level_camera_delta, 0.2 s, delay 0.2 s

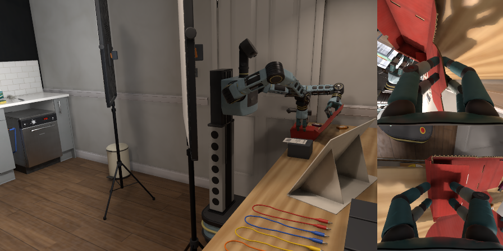R 692 489 1739, 16 94 29, 44 -33 83, 35, tips 19 -25 131, 19 26 132, -19 25 131, -19 -25 131. L 933 452 1864, -44 70 -56, 90 38 -22, 0, tips 19 7 131, 19 -7 131, -19 -8 131, -19 6 131. Base. Camera 1392, -1 25 97, 100 4 0

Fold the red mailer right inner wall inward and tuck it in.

R500501500500500500499t500500500i500499499m500500500r500500500 L490492507493500489501t500485492i500523487m500519489r500476486 B500500500
